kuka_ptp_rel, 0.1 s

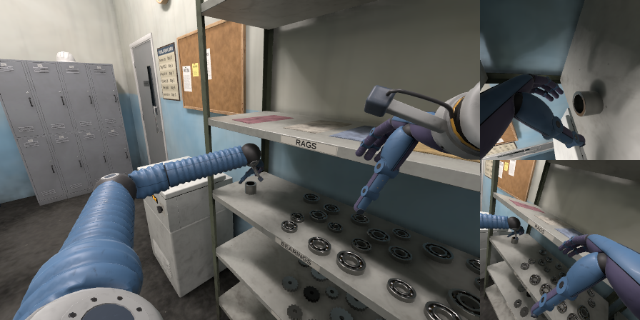R joints 123 24 -83 130 -115 65 -74, 430 198 1355, 14 49 -86, 87 35 34, 116, tips 15 -27 139, 23 111 142, 6 111 142, -11 112 137. L joints 58 80 -53 96 39 -67 18, 706 796 1069, 1 58 -82, -99 -11 -9, 95, tips 15 14 142, 23 -95 142, 6 -96 142, -10 -97 137. Torso joints 412. Camera 61 78 1502, 60 73 -33, 77 -64 -1

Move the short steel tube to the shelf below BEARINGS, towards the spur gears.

L: PTP_REL {A1 -0.29, A2 -0.36, A3 -0.11, A4 -0.41, A5 -0.38, A6 0.34, A7 0.21}
L: GRIP(83.4)
L: SET_thumb({thumb_x -0.1, thumb_y -3.3, thumb_z 4.1})
L: SET_middle({middle_x 0.0, middle_y -2.3, middle_z 0.0})
